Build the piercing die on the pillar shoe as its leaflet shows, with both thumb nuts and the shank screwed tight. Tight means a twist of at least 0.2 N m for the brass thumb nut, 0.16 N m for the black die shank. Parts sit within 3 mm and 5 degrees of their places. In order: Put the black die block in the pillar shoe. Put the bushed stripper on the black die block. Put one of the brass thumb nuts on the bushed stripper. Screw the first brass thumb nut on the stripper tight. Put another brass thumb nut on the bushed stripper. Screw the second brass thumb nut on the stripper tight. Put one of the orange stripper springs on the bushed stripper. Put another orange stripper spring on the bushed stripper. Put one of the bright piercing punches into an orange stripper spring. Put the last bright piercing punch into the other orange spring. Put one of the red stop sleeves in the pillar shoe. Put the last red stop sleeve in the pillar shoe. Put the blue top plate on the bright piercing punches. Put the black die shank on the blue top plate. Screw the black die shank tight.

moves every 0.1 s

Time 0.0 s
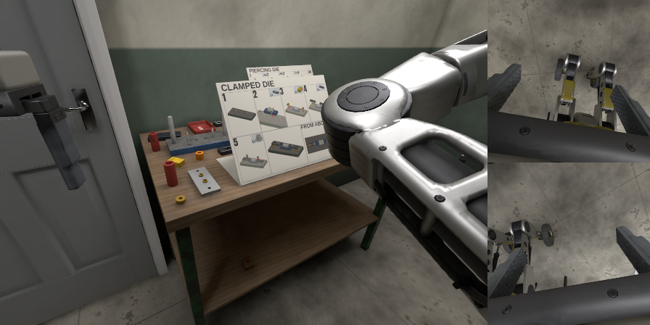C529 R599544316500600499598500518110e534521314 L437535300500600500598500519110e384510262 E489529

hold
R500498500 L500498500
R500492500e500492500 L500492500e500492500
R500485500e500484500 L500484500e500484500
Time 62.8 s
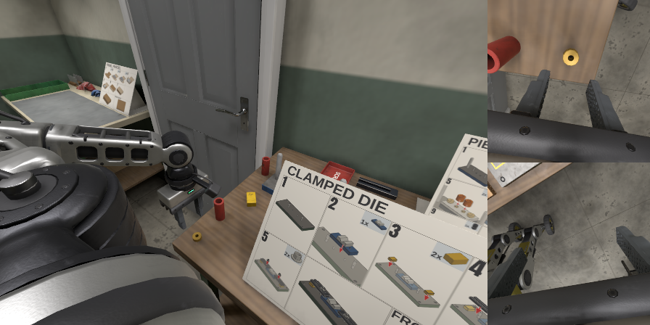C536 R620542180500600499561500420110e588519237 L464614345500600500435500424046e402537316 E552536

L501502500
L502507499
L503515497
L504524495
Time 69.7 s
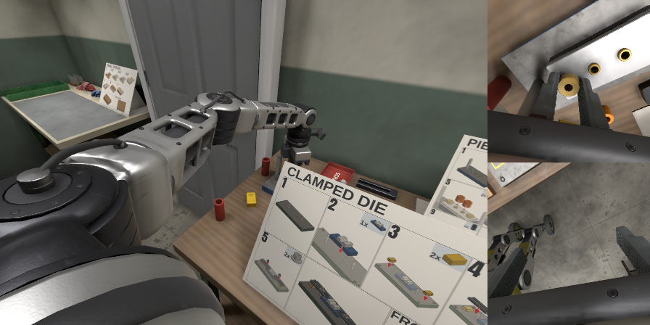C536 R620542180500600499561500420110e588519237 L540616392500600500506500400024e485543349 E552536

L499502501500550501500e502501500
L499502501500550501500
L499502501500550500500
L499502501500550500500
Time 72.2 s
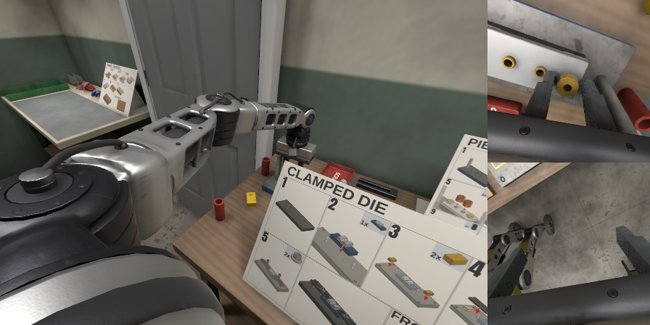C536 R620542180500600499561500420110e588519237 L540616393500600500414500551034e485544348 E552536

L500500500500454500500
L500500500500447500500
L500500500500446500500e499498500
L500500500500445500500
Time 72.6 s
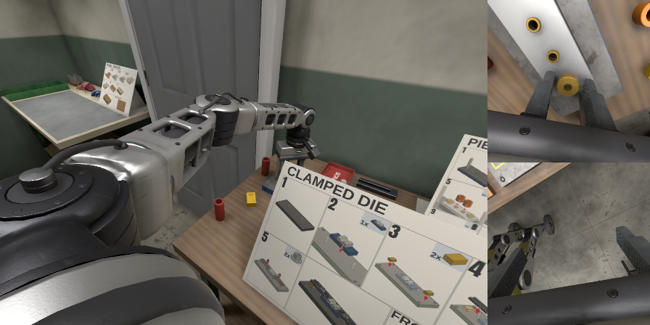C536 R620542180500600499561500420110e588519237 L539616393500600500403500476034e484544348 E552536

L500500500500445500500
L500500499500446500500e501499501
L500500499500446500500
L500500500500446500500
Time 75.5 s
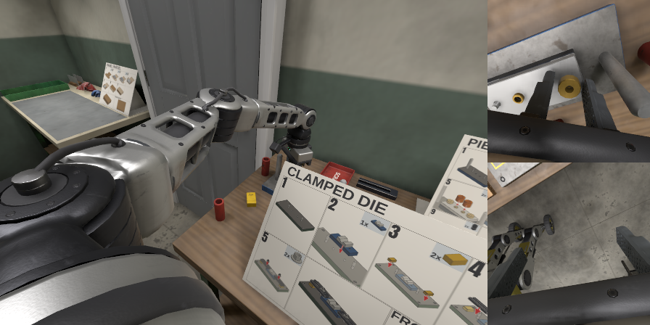C536 R620542180500600499561500420110e588519237 L540616392500600501471499596026e486541348 E552536

hold
L500500499
L500500499499509500500
L500500500499529500500
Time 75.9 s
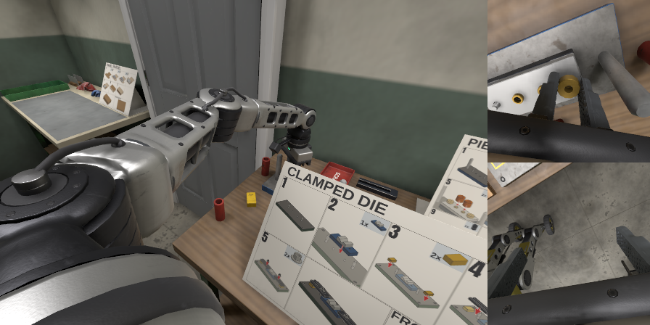C536 R620542180500600499561500420110e588519237 L540616392500600500476500597025e486541348 E552536

L500500500500547500500
L500500500500554500500
L500500499499554500500e501499500
L500499499499554500500
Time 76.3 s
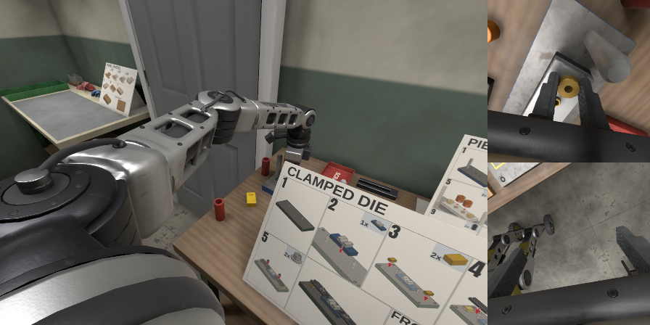C536 R620542180500600499561500420110e588519237 L540616392500600500547500588025e485542348 E552536

L500499499500554500500
L500499499500554500500
L500499499499555501500
L500499499500555501500e500499499
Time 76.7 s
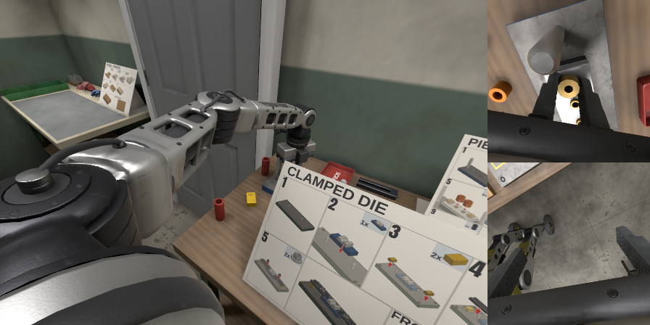C536 R620542180500600499561500420110e588519236 L540616392500600500596500527025e485543348 E552536

L499499499500554500500
L499499499500554501500
L499499499500555501500
L499499499499555501500e502498499
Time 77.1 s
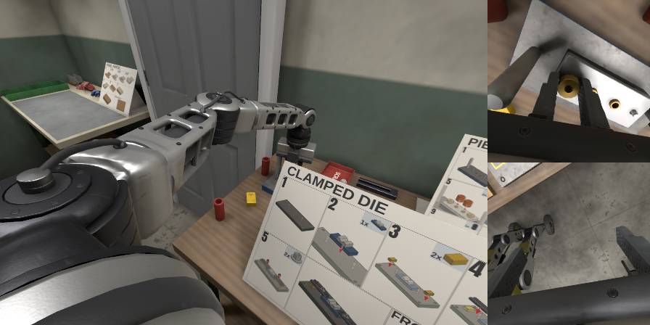C536 R620542180500600499561500420110e588519236 L540616392500600500586500449025e485543348 E552536

L499499499500554501500
L499499499500554501500
L498499499500554501500
L498499499500554500500
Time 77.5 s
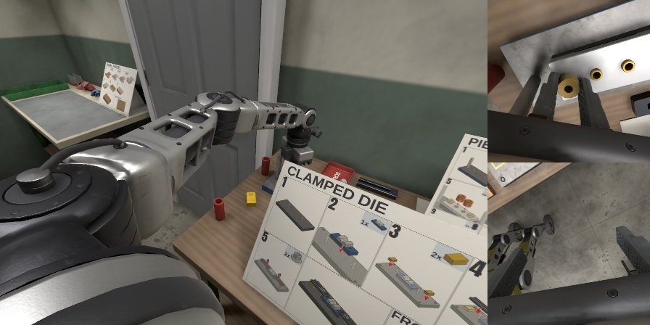C536 R620542180500600499561500420110e588519236 L540616392500600500523500403025e485543348 E552536

L498499499500555501500e500497500
L498499500500555501500
L498499500500554501500
L498499501500554500500
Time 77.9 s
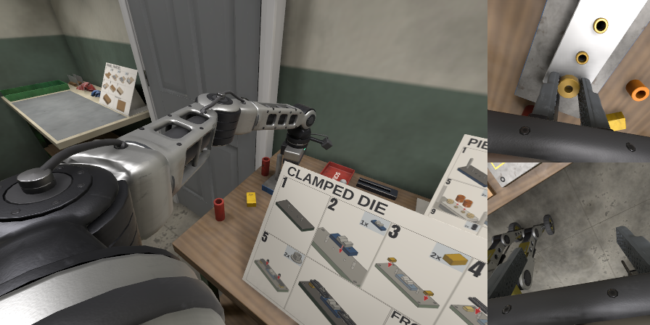C536 R620542180500600499560500420110e588519237 L540616392500600500446500416025e485543348 E552536

L498499501500554500500
L498499501500554500500
L499499501500554500500e501498500
L499498501501555500500
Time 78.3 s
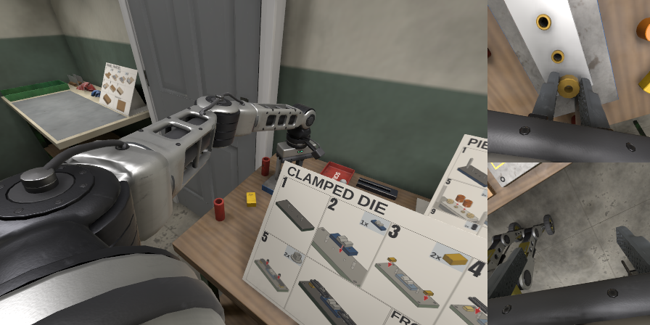C536 R620542180500600499561500420110e588519237 L540616392500600500404500471025e485544348 E552536

L498498501501555500500
L498498501500554500500
L498498501500546500500
L499498501501525500500
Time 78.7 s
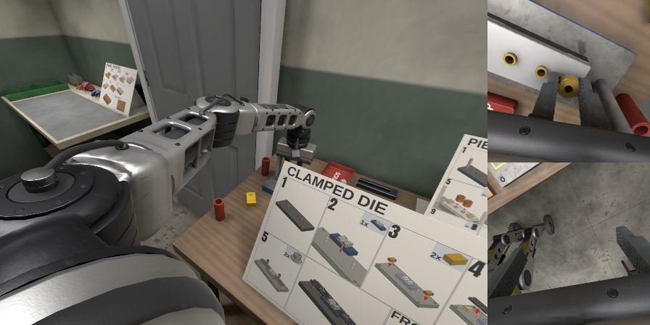C536 R620542180500600499561500420110e588519237 L540616392500600500416500554025e485545348 E552536

hold
L499498501500501500500
hold
hold
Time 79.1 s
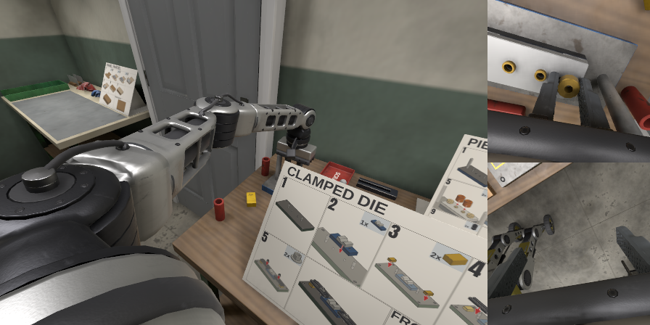C536 R620542180500600499561500420110e588519237 L540616392500600500420500560025e485545348 E552536

L499498501500499500514
L499499501500495500509
L499499500500477500500e501495501
L501500500500458500500
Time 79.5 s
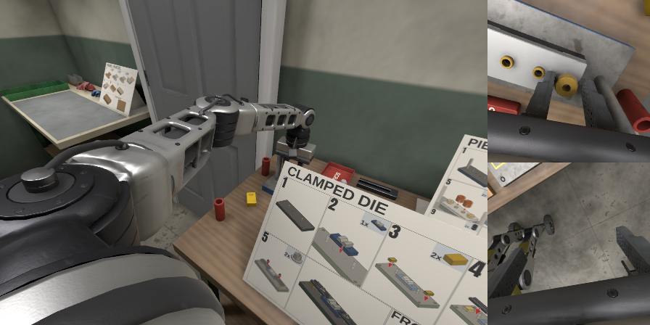C536 R620542180500600499561500420110e588519237 L540616393500600500412500548034e485544348 E552536

L501500500500448500500
L500501499500446500500
L499501500500445500500
L500500500500445500500
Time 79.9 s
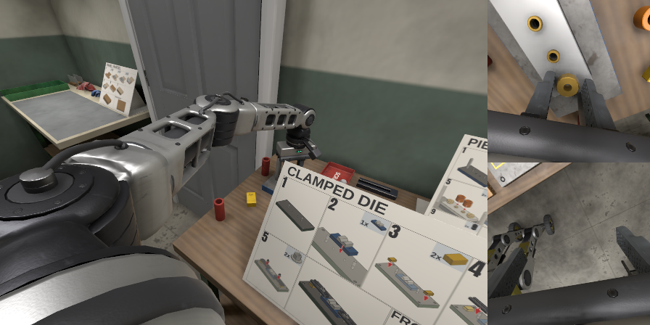C536 R620542180500600499561500420110e588519237 L539616392500600500404500472034e485544348 E552536

L500500500500446500500e502498501
L500501499500446500500
L500500500500445500500
L500500500500445500500
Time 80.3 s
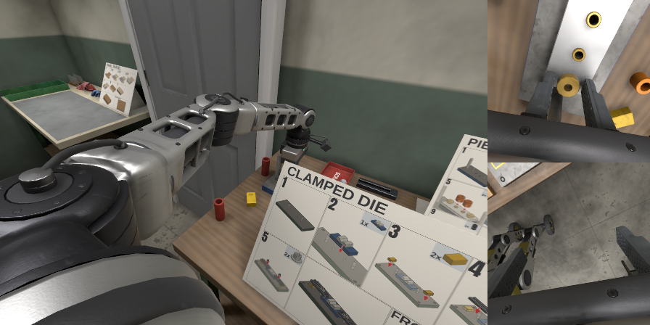C536 R620542180500600499561500420110e588519237 L539616392500600500454500411034e484544349 E552536

L500499500500446500500e503497501
L500500499500446500500
L501499500500446500500
L500500500500446500500
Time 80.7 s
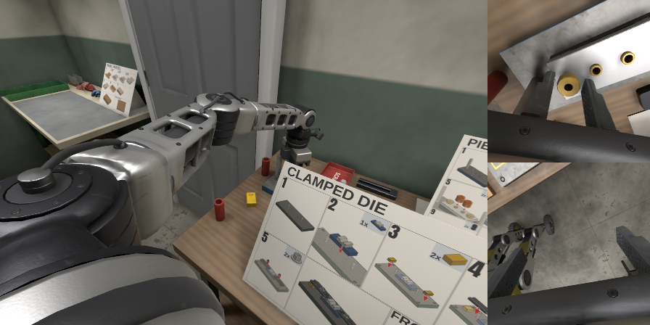C536 R620542180500600499561500420110e588519237 L539616392500600500532500405034e485543349 E552536

L500500500500445500500e501497500
L500500500500445500500
L501500500500446500500
L500500500500446500500
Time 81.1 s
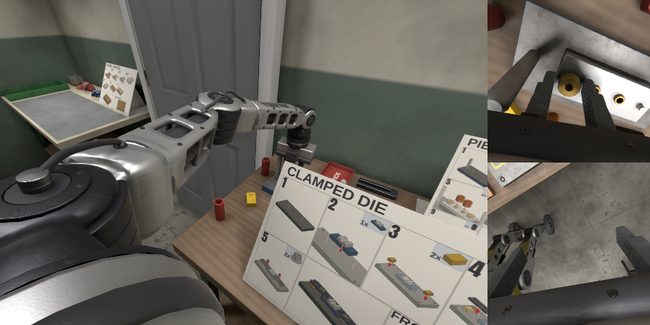C536 R620542180500600499561500420110e588519237 L540616392499600500591501458034e485543348 E552536

L500500500500445499500
L500500500500445499500e499497501
L499501501500446500500
L500500501500446500500
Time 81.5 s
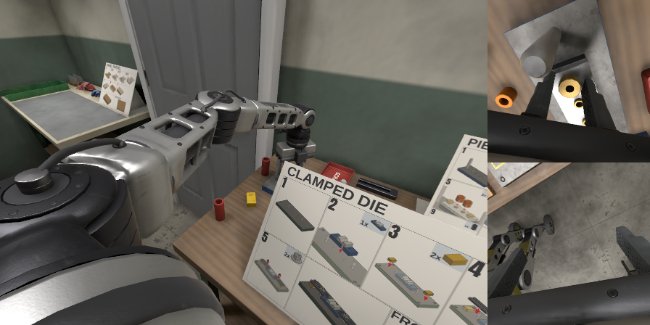C536 R620542180500600499561500420110e588519237 L540616392500600500593500536034e485542348 E552536

L500500500500446500500
L500500499500446500500e501498501
L500500500500445500500
L500500500500445500500
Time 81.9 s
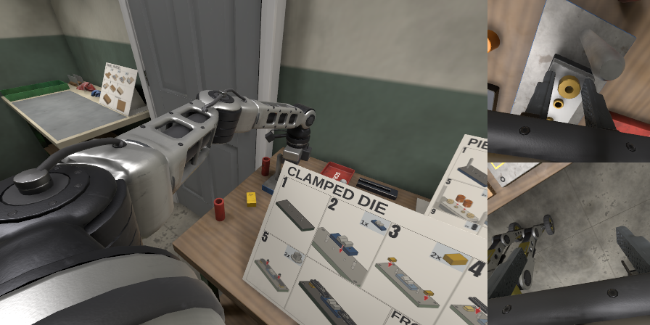C536 R620542180500600499561500420110e588519237 L540616392500600500538500592034e485542348 E552536

L500500500500446500500
L500500500500450500500e501496500
L500500500500468500500
L500500500500488500500
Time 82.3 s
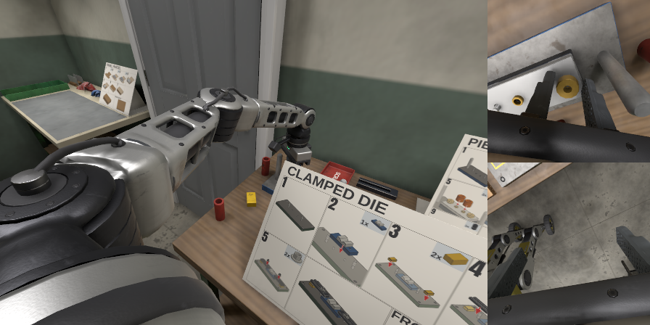C536 R620542180500600499561500420110e588519237 L540616392500600500473500596034e486541348 E552536

L500500500500498500500
hold
L500500500500500500466
L500500500
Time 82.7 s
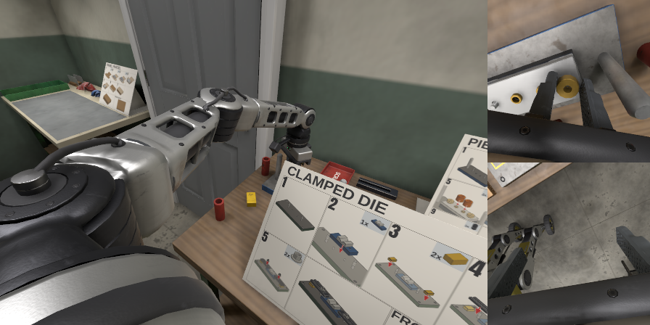C536 R620542180500600499561500420110e588519237 L540616392500600500471500596025e486541348 E552536

hold
hold
L500500501500504500500
L500500501500523500500
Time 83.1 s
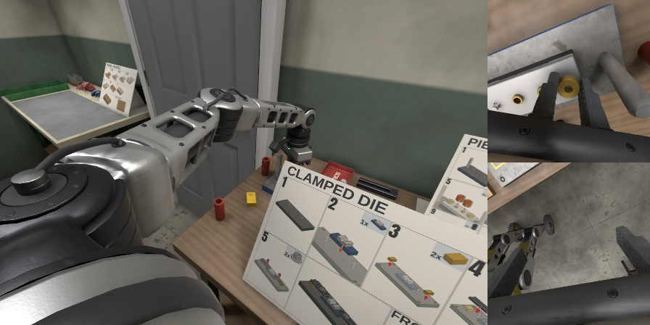C536 R620542180500600499561500420110e588519237 L540616392500600500477500597025e486541349 E552536

L500500501501543500500
L500500500500552500500
L500500500500554500500
L500500500500555500500e500500500
